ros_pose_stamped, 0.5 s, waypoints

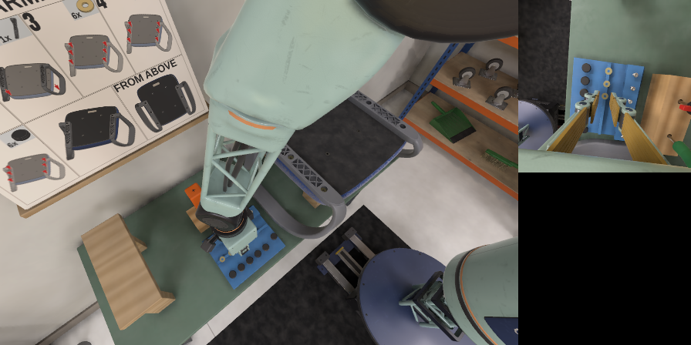R 483 -602 59, -1 1 -100, -1 -100 -1, 28. Base. Camera 544 -409 841, -31 -39 -87, -78 63 -1
pose: {position: {x: 0.4826, y: -0.6018, z: 0.0593}, orientation: {x: -1.000, y: 0.005, z: 0.005, w: 0.003}}
gripper: {position: 0.0282}
base: {forward: 0.0000, left: 0.0000, turn_left: 0.000}

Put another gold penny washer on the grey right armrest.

pose: {position: {x: 0.4821, y: -0.6026, z: 0.0402}, orientation: {x: -1.000, y: 0.005, z: 0.000, w: 0.000}}
base: {forward: 0.0000, left: -0.0001, turn_left: 0.000}
